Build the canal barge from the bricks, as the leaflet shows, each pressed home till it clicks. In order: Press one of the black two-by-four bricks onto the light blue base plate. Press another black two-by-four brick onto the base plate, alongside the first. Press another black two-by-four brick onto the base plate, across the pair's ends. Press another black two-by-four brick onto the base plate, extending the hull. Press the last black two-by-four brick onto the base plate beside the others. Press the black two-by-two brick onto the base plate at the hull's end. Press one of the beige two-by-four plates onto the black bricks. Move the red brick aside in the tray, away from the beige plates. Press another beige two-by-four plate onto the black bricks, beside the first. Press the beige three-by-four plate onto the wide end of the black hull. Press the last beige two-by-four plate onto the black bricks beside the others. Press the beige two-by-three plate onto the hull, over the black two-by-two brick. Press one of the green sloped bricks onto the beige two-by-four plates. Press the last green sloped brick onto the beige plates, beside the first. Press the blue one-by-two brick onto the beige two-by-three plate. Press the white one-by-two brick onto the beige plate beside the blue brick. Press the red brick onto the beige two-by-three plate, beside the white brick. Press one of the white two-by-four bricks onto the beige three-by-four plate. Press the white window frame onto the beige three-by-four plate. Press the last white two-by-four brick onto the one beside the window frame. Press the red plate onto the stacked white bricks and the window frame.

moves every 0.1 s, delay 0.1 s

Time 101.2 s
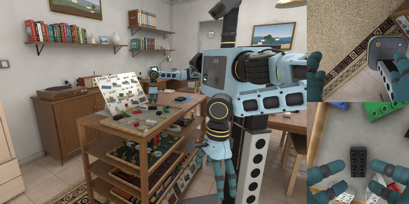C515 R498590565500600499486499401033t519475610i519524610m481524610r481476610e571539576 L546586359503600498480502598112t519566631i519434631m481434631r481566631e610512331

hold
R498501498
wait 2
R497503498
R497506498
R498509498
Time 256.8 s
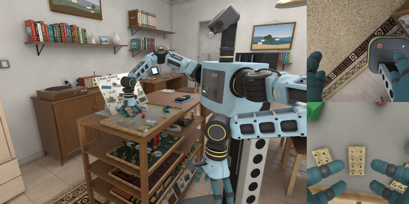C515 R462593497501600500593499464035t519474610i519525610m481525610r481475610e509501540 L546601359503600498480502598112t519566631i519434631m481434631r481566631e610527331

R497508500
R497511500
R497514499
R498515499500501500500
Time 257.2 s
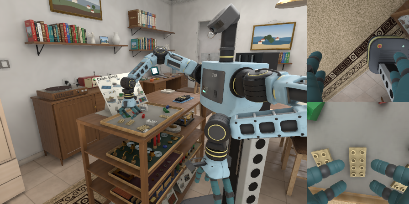C515 R461594497501600500593499464035t519474610i519525610m481525610r481475610e508502539 L546601359503600498480502598112t519566631i519434631m481434631r481566631e610527331

R499516499
R499516499
R498516499
R498515499
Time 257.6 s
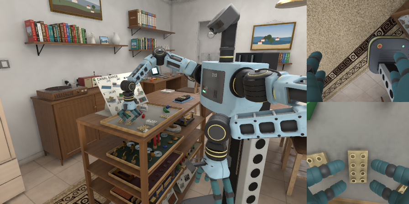C515 R461599497501600500593499464035t519474610i519525610m481525610r481475610e507503538 L546601359503600498480502598112t519566631i519434631m481434631r481566631e610527331

R498513499e501505508
R498509499
hold
hold
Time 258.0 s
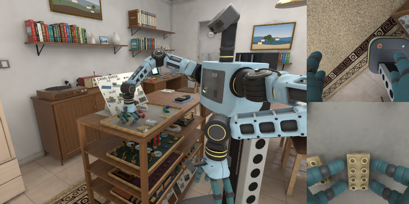C515 R461603497501600500593499464035t519474610i519525610m481525610r481475610e506506538 L546601359503600498480502598112t519566631i519434631m481434631r481566631e610526331

hold
R499502499
hold
R499503499
hold
Ri500501500
hold
R498502499m500501500
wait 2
Rt500504500i500496500m500496500r500504500
Rm500496499r500504499
Rt500504499i500496499m500496499r500504499
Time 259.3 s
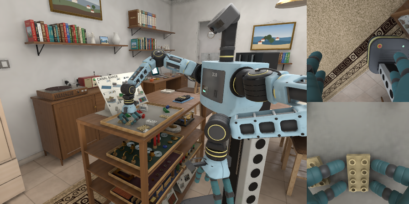C515 R461603497501600500593499463034t519475610i519525610m481525610r481475610e506506538 L546601359503600498480502598112t519566631i519434631m481434631r481566631e610526331

R499503499t500505500i500495500m500494500r500506500
Rt500501500i500499500m500499500r500505500
R499502499t500501499i500497499m500498499r500502499
Rt500502498i500495497m500496497r500504497
Rt500503498
Ri500496498
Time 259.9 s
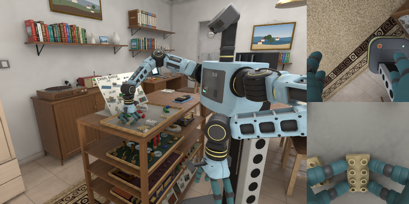C515 R461603497501600500593499463024t519480608i519520608m481520608r481480608e506506538 L546601359503600498480502598112t519566631i519434631m481434631r481566631e610526331

Rr500503498
hold
hold
R499502499r500502499
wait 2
R499501499
Rt500503499i500497499m500498500r500502500
R499501499i500497499
R499500499i500497499m500498500r500503500
R499500499i500497499m500497499r500504499
R498499499t500503499m500496498
R498498499i500496498m500496498r500504498
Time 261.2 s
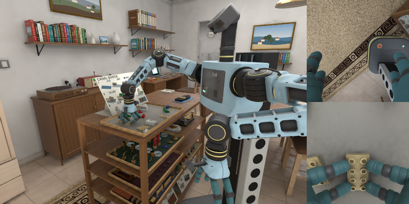C515 R461603497501600500593499464020t519482608i519518608m481518608r481482608e506505538 L546601359503600498480502598112t519566631i519434631m481434631r481566631e610526331

R498498499
R498498499
R498498499
R498498499
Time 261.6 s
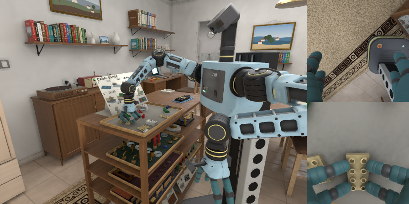C515 R461602497501600500593499463020t519482608i519518608m481518608r481482608e506505538 L546601359503600498480502598112t519566631i519434631m481434631r481566631e610526331

hold
R499499499
hold
hold
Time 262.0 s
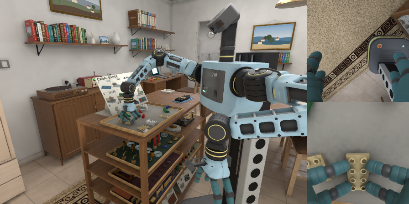C515 R461601497501600500593499463020t519482608i519518608m481518608r481482608e506505538 L546601359503600498480502598112t519566631i519434631m481434631r481566631e610526331

hold
hold
Re504503512
R498502498e505509516
Re505511518
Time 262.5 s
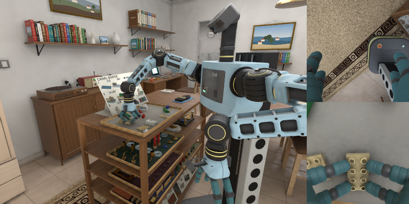C515 R461600497501600500593499464020t519482608i519518608m481518608r481482608e506506539 L546601359503600498480502598112t519566631i519434631m481434631r481566631e610526331

R498501499
R498500500
R499499500
R499497499
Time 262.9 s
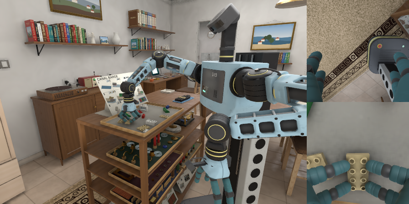C515 R461600497501600500593499463020t519482608i519518608m481518608r481482608e507508541 L546601359503600498480502598112t519566631i519434631m481434631r481566631e610526331

R499493499
R500488501
R503483504
R507480509
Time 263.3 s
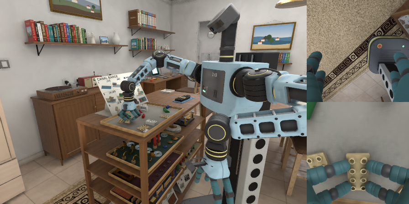C515 R461598497500600499593499463020t519482608i519518608m481518608r481482608e507507542 L546601359503600498480502598112t519566631i519434631m481434631r481566631e610526331

R513480516501499499500
R519483524501498499500
R524485530501496499500
R528488536500494500500
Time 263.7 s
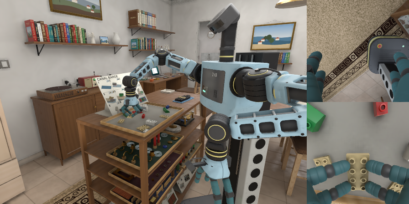C515 R466591503500600500593500464020t519482608i519518608m481518608r481482608e514503550 L546601359503600498480502598112t519566631i519434631m481434631r481566631e610526331

R533491541500492499500
R536493546500490499500
R538495549501488499500
R538496548501486499500e569566558
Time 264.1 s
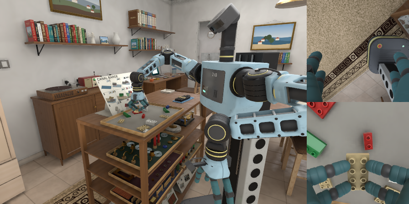C515 R474588515500600499596500471019t519482608i519518608m481518608r481482608e524504562 L546601359503600498480502598112t519566631i519434631m481434631r481566631e610526331

R538497546501484499500
R539499546501482499500e575629529
R540500547501482499500e574622510
R541501550502483499500e573593497
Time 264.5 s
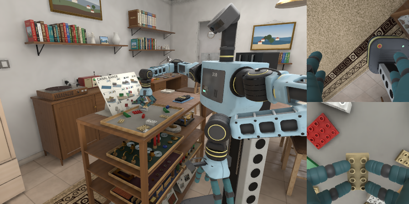C515 R487585531499600499599501487019t519483608i519518608m481518608r481482608e544527578 L546601359503600498480502598112t519566631i519434631m481434631r481566631e610526331

R542501553503485498500e572559492
R543501555503484498500
R542500556503484498500
R542500556503483498500
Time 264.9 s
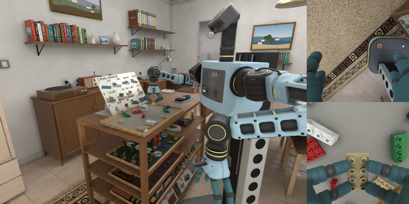C515 R499585546499600498600501506018t519483608i519517607m481517607r481483608e565551577 L546601359503600498480502598112t519566631i519434631m481434631r481566631e610526331

R542500555503483498500
R543500555503483499500
R543500555502483499500
R543500555502483499500
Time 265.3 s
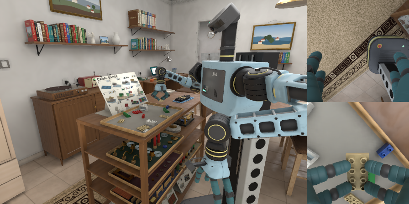C515 R512585564499600499597501524017t519483608i519517607m481517607r481483608e581558572 L546601359503600498480502598112t519566631i519434631m481434631r481566631e610526331

R543500555502483499500
R543500555502482499500
R543501555502482499500
R543501555502482498500
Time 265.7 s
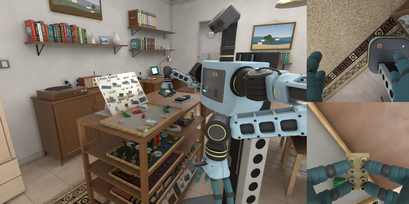C515 R525585581499600500591501542017t519483608i519517607m481517607r481483608e594559566 L546601359503600498480502598112t519566631i519434631m481434631r481566631e609526331

R543500554502483499500
R543499554502483499500
R543500553502484499500
R542501553502484499500
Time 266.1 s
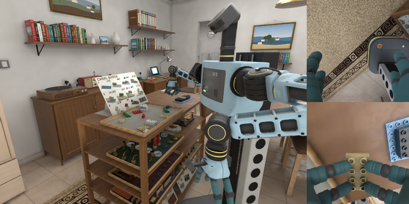C515 R538585598499600500582500558017t519483608i519517607m481517607r481483608e601556564 L546601359503600498480502598112t519566631i519434631m481434631r481566631e609526331

R541502553502486499500e507488502
R540502552501488499500e499494504
R538502548501490500500
R535502543501492500500
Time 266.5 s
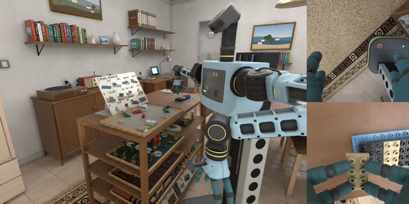C515 R551585615500600501571500570017t519483608i519516607m481517607r481483607e604553564 L546601359503600498480502598112t519566631i519434631m481434631r481566631e609526331

R531503538502494499500e493494508
R527505533502496499500e489499508
R521511525502497499500
R516516517
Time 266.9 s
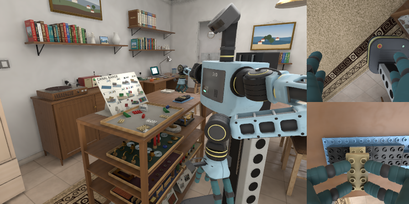C515 R561586628499600500566500575017t519483608i519516607m481517607r481484607e602551566 L546601359503600498480502598112t519566631i519434631m481434631r481566631e609526331

R509519509
R505518503
R502514500
R500510499
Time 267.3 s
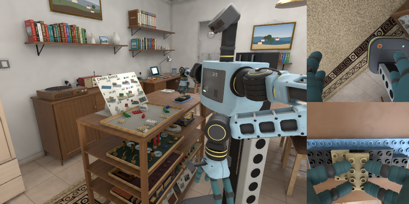C515 R566592633500600501565499576017t519484607i519516607m481516607r481484607e601553565 L546601359503600498480502598112t519566631i519434631m481434631r481566631e609526331

hold
hold
hold
hold
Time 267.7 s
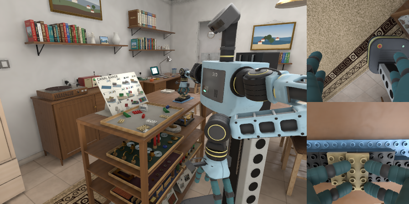C515 R566594633500600502565499576017t519484607i519516607m481516607r481484607e601553565 L546601359503600498480502598112t519566631i519434631m481434631r481566631e609526331

hold
hold
hold
R500499497
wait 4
R499502497499500500500
R500503496
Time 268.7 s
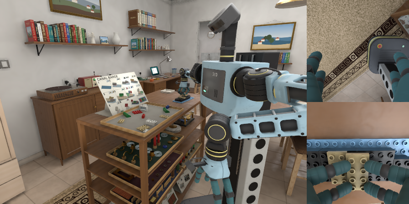C515 R566593633500600502565499576017t519484607i519516607m481516607r481484607e602553565 L546601359503600498480502598112t519566631i519434631m481434631r481566631e609526331

R500504496499500501500
R501505496499500501500
R500505497
R499506497
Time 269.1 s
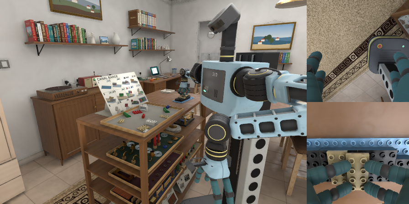C515 R566594632499600501565500576017t519484607i519516607m481516607r481484607e602554565 L546601359503600498480502598112t519566631i519434631m481434631r481566631e609526331

R499506498
R499506498
hold
R499503498
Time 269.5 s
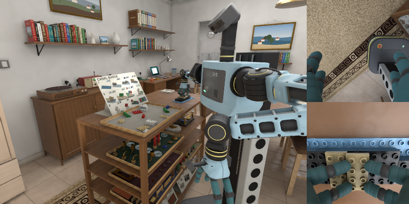C515 R566596632499600500565501576017t519484607i519516607m481516607r481484607e602554564 L546601359503600498480502598112t519566631i519434631m481434631r481566631e609526331

R499502498
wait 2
R499502498t500505498i500493497m500493497r500507496
Rt500506497i500490495m500490495r500510495
Rt500503498i500494497m500495497r500506497
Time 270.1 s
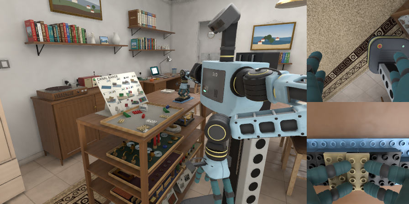C515 R566597632499600500565501576014t519485607i519515607m481515607r481485607e602555564 L546601359503600498480502598112t519566631i519434631m481434631r481566631e609526331

R499502498t500496501i500503501m500503501r500497501
Rt500490503i500510503m500510503r500490503
Rt500489503i500512503m500511503r500489503
Rt500490503i500512503m500511503r500488503
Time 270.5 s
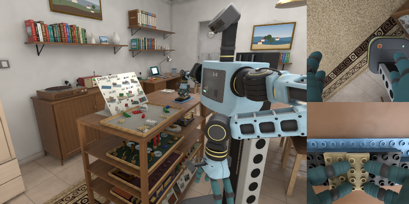C515 R566597632499600500565501576021t519481607i519518607m481518607r481482607e602555564 L546601359503600498480502598112t519566631i519434631m481434631r481566631e609526331

Rt500492502i500506501m500506501r500490502
Rt500494502i500501500m500501500r500492502
Rt500495503r500493503
R499502498r500493503
Rt500495503
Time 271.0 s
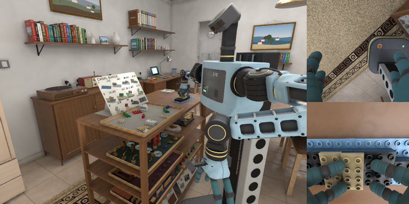C515 R566596632498600500565501576034t519475609i519525609m481525609r481476609e602554564 L546601359503600498480502598112t519566631i519434631m481434631r481566631e609526331

R499501498
R498500498
R498499498r500494502e496501503
R498497498
R498494498501500498500t500498501i500499500m500499500r500497501
